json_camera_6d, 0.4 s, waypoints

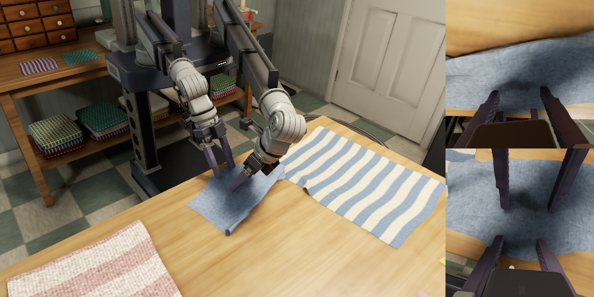R 5 57 929, 34 89 31, -64 46 -62, 48. L 50 83 889, -36 54 76, -63 46 -62, 60. Camera 1417, 1 -80 -60
{"right": {"position": [0.005, 0.057, 0.929], "rotation": [0.691, -0.007, -0.723, -0.640, 0.458, -0.617], "gripper": 0.048}, "left": {"position": [0.050, 0.083, 0.889], "rotation": [0.684, 0.708, -0.176, -0.634, 0.457, -0.624], "gripper": 0.060}}

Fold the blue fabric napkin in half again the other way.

{"right": {"position": [0.005, 0.058, 0.930], "rotation": [0.691, -0.007, -0.723, -0.640, 0.458, -0.617], "gripper": 0.048}, "left": {"position": [0.049, 0.084, 0.891], "rotation": [0.683, 0.709, -0.175, -0.634, 0.457, -0.624], "gripper": 0.060}}
